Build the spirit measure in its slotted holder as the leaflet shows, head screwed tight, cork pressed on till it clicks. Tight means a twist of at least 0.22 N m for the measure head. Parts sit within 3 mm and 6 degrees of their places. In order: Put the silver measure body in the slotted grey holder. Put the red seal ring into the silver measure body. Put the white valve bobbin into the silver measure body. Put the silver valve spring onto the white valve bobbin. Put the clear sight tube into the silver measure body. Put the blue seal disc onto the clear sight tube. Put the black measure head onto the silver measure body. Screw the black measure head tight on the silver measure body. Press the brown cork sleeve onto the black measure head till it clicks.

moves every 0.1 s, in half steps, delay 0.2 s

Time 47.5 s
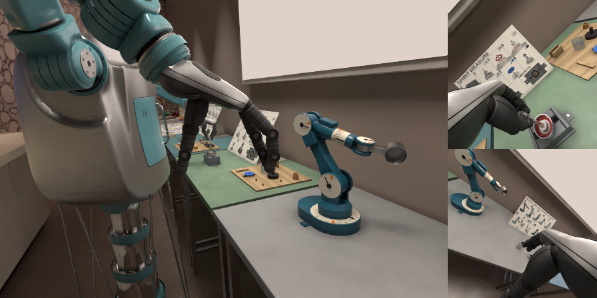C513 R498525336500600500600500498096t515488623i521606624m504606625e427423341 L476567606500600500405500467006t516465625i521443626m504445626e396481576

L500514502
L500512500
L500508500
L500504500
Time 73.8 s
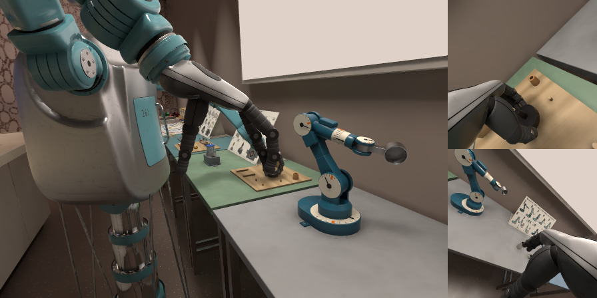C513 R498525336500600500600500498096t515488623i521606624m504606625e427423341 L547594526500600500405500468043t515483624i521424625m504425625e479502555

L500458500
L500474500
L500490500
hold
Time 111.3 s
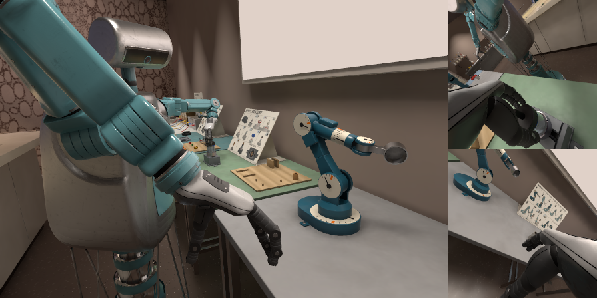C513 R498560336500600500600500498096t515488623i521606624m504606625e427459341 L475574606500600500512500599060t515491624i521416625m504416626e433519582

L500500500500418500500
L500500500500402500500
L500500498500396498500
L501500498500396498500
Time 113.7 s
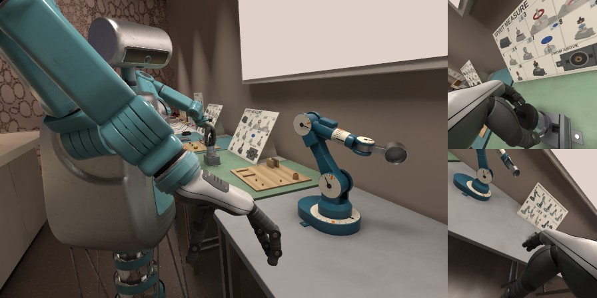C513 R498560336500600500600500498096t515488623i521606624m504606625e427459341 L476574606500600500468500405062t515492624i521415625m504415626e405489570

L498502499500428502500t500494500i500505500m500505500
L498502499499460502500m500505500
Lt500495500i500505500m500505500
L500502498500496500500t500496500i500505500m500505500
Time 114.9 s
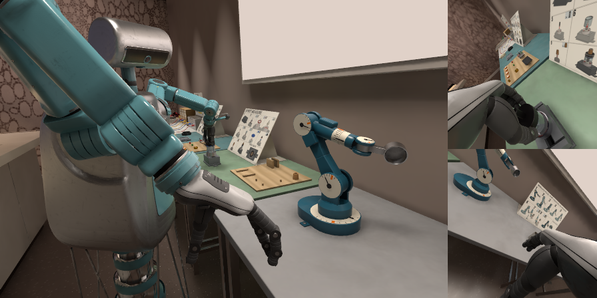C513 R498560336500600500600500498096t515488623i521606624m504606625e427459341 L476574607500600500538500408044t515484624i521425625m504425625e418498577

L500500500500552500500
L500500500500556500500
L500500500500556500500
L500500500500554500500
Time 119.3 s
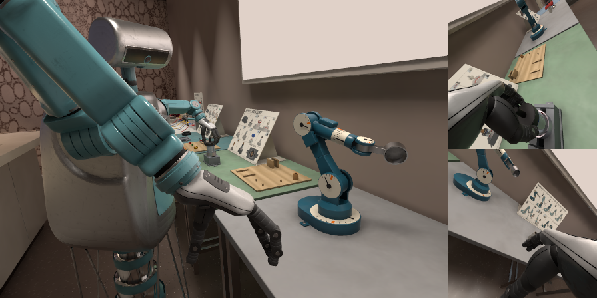C513 R498560336500600500600500498096t515488623i521606624m504606625e427459340 L476574606501600500412501547042t518483624i521425625m503427625e403516576

hold
L500498500t496484497i500511498m501505499
Lt499496500i500503500m500501500
L500496500t500501500i500499500m500499500
L500490500t500501500i500499500m500499500
L500474500t499501500i500498500m500498500
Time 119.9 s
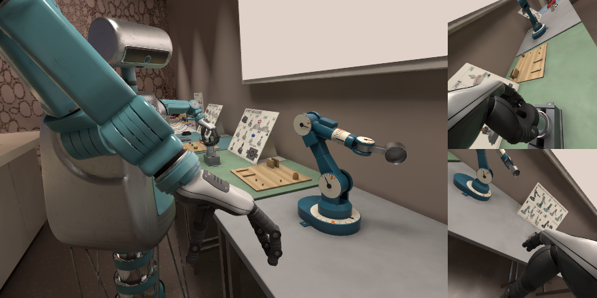C513 R498560336500600500600500498096t515488623i521606624m504606625e427459340 L476574606501600500412501547044t518484625i521424626m503426625e402516576

L503458497500502500500t500502500i500498500m500497500
L520446479t499506500i500494500m500493500
L543444457500500500500t498496500i500503500m501502500
L566462439500494500500
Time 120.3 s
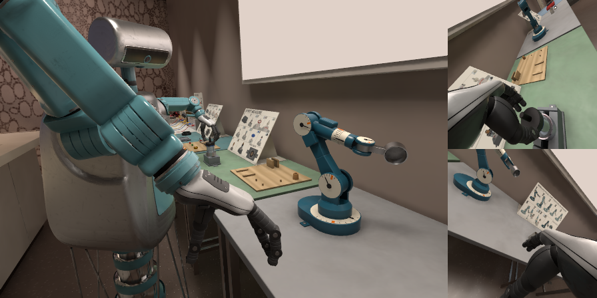C513 R498560336500600500600500498096t515488623i521606624m504606625e427459340 L477567606501600500412501548049t517486625i521421626m503423626e402515576

L578482428500488500500t499486499i500510499m501507499
L583496423500482500500t499497500i500502500m500501500
L584502421500480498500
L584504421500478498500t500503500
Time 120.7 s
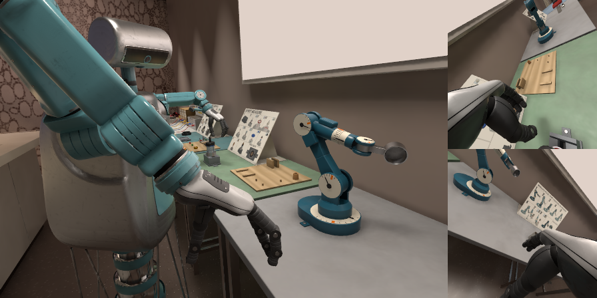C513 R498560336500600500600500498096t515488623i521606624m504606625e427459340 L490560593500600500410500543037t515479624i521427625m504426625e405512576

L582506419498476499500
L582508421498474500500
L584510421500472500500
L586512420500472498500
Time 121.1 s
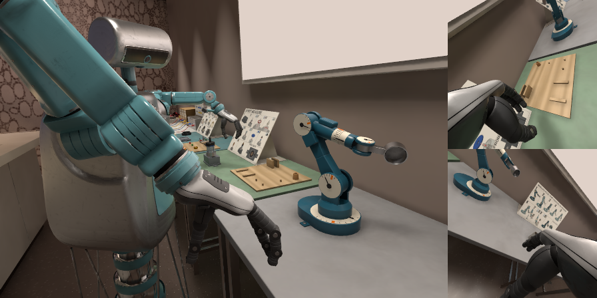C513 R498560336500600500600500498096t515488623i521606624m504606625e427459341 L507562576500600500404500528041t515481624i521425626m504425626e412509578

L584514421500470498500
L582514421500470498500
L583516423500470498500
L583516425500472500500
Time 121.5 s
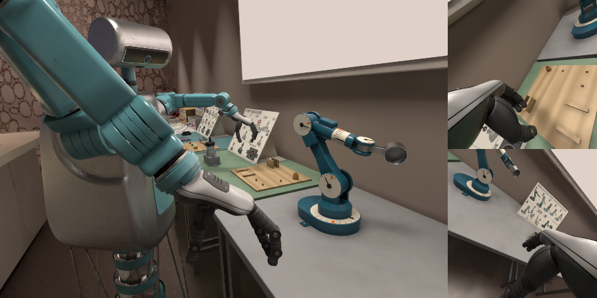C513 R498560336500600500600500498096t515488623i521606624m504606625e427459341 L525564559500600500400500508041t515481624i521425626m504425626e428513582

L583516425500472500500
L583518423500474500500e617548464
L583518423501474498500
L583520425501478498500
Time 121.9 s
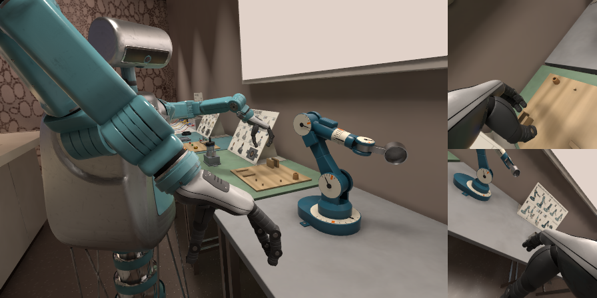C513 R498560336500600500600500498096t515488623i521606624m504606625e427459341 L542568543500600500401500488041t515481624i521425626m504425626e452525579

L581524425500480500500
L579530426500484500500
L574536429502490500500
L559548445
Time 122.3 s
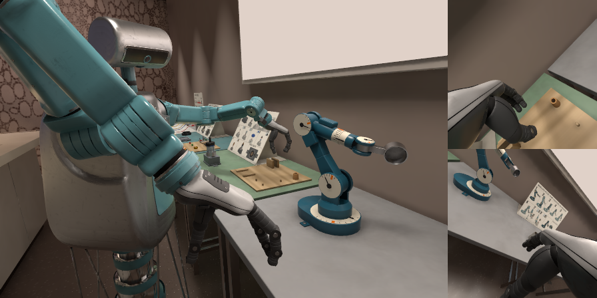C513 R498560336500600500600500498096t515488623i521606624m504606625e427459340 L559572528500600500404500472041t515481624i521425626m504425626e475533567

L540558462
L519554483500500498500e512518481
L505542497e501510496
L500522502
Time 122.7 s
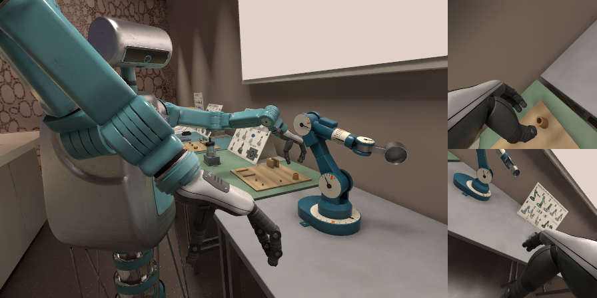C513 R498560336500600500600500498096t515488623i521606624m504606625e427459340 L570582517500600501405500469041t515481624i521425626m504425626e488539554

L498510500500500500500
L500502500
hold
hold
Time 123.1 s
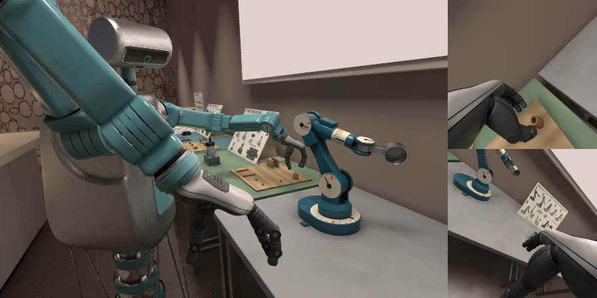C513 R498560336500600500600500498096t515488623i521606624m504606625e427459340 L570586517500600500405500469041t515481624i521425626m504425626e488540554

L500512500t500499500i500501500m500501500
L500524498
L500536498
L500538498500498500500t500498500i500503500m500503500
L500532500t500496500i500506500m500505500
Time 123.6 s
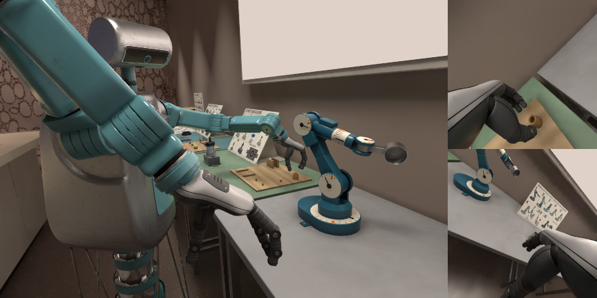C513 R498560336500600500600500498096t515488623i521606624m504606625e427459340 L570589517500600500405500469040t515480624i521426626m504426626e488541553

L500524500t500496500m500505500
L500512500t500499500i500501500m500501500
Lt500496499i500503499m500502499
Lt500499500i500501500m500501500
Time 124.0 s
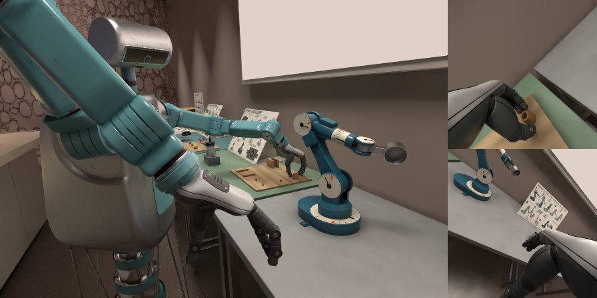C513 R498560336500600500600500498096t515488623i521606624m504606625e427459340 L570595517500600500405500468031t515477624i521431626m504430626e487544552

L500500500t500497500i500505500m500505500
Lt500497500
Lt500497500i500505500m500505500
Lt500497500i500505500m500505500
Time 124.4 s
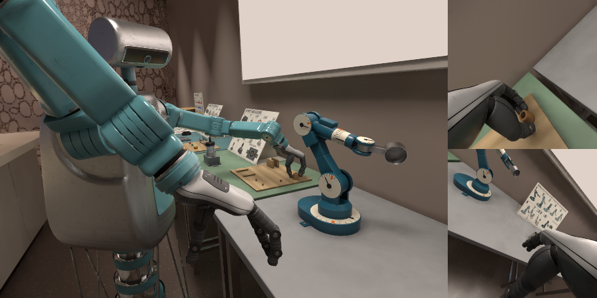C513 R498560336500600500600500498096t515488623i521606624m504606625e427459340 L570596516500600500405500468025t516474624i521434625m504433625e487544552

Lt500497501i500505500m500505500
Lt499497501i500506500m500505500
Lt499501500i500501500m500505500
Lt500496499i500503499m500501499
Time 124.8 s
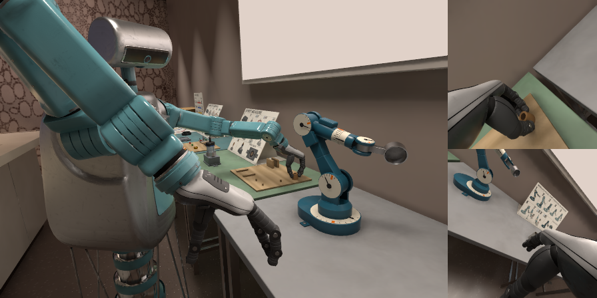C513 R498560336500600500600500498096t515488623i521606624m504606625e427459340 L570596516500600500405500468017t516472625i521439626m504439626e487544552

Lt501490497i500505498m500501498
Lt501489497
L500496500m500502499
L500486500i500506498m500504499
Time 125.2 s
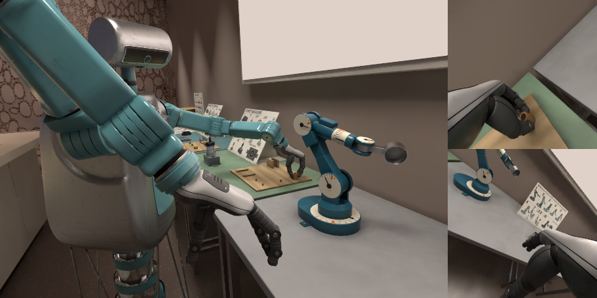C513 R498560336500600500600500498096t515488623i521606624m504606625e427459340 L570596516500600500405500468015t515471624i521441626m504440625e487544552

L500472500i500507498
L500458500
L500452500
L500452500t501490498
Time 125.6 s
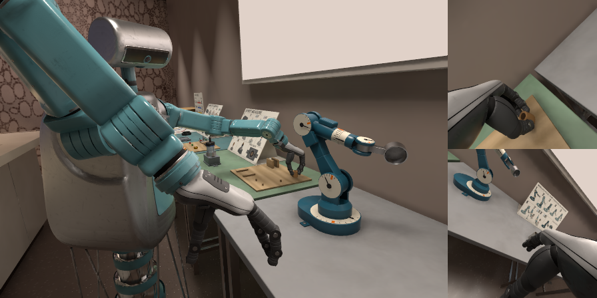C513 R498560336500600500600500498096t515488623i521606624m504606625e427459340 L570592516500600500405500468015t516470624i522441626m504440625e487543552

L500464500
Li499507498
hold
Lt501489497
